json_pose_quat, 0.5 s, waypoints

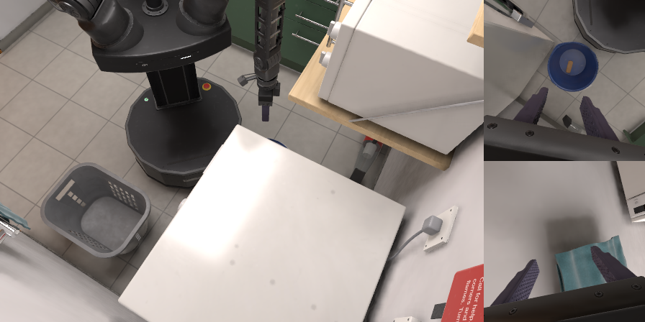R 419 -623 918, 96 0 -26, 0 100 0, 89. L 343 297 721, 8 4 -100, -93 36 -7, 56. Camera 1028 4 1810, -42 13 -90, 27 96 1
{"right": {"position": [0.419, -0.623, 0.918], "rotation": [0.607, -0.001, 0.795, 0.000], "gripper": 0.089}, "left": {"position": [0.343, 0.297, 0.721], "rotation": [0.046, -0.564, 0.824, -0.009], "gripper": 0.056}}

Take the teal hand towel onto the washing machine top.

{"right": {"position": [0.442, -0.623, 0.912], "rotation": [0.607, 0.000, 0.795, 0.002], "gripper": 0.031}, "left": {"rotation": [0.045, -0.564, 0.824, -0.009]}}
